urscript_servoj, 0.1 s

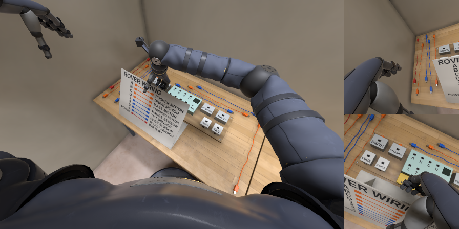R joints 80 3 -83 82 66 -84 118, 520 139 1008, -25 50 -83, 76 -43 -49, 79, tips 15 0 124, 21 93 126, 4 95 125, -12 95 122, -28 97 106. L joints 66 73 -27 109 77 -97 26, 485 406 1231, 0 0 -100, -100 0 0, 96, tips 15 12 123, 21 -106 124, 4 -106 125, -13 -107 122, -28 -104 102. Torso joints 753. Base. Camera 118 6 1448, 51 4 -86, 8 -100 0
servoj([1.3889, 0.0536, -1.4511, 1.4287, 1.1534, -1.4600, 2.0510]) # right
rq_move(45) # right
set_thumb([0.015, 0.000, 0.124]) # right
set_index([0.021, 0.093, 0.126]) # right
set_middle([0.004, 0.095, 0.125]) # right
set_ring([-0.012, 0.095, 0.122]) # right
set_little([-0.028, 0.097, 0.106]) # right
servoj([1.1504, 1.2757, -0.4748, 1.8980, 1.3414, -1.6980, 0.4525]) # left
rq_move(0) # left
set_thumb([0.015, 0.012, 0.123]) # left
set_index([0.021, -0.106, 0.124]) # left
set_middle([0.004, -0.106, 0.125]) # left
set_ring([-0.013, -0.107, 0.122]) # left
set_little([-0.028, -0.104, 0.102]) # left
set_torso([0.753])
set_base([0.000, 0.000, 0.0000])

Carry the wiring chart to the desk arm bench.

servoj([1.3765, 0.0446, -1.4595, 1.4278, 1.1390, -1.4526, 2.0624]) # right
rq_move(71) # right
set_thumb([0.015, 0.006, 0.124]) # right
set_index([0.021, 0.089, 0.126]) # right
set_middle([0.004, 0.090, 0.125]) # right
set_ring([-0.012, 0.090, 0.122]) # right
set_little([-0.027, 0.090, 0.109]) # right
set_base([0.000, 0.000, -0.0001])
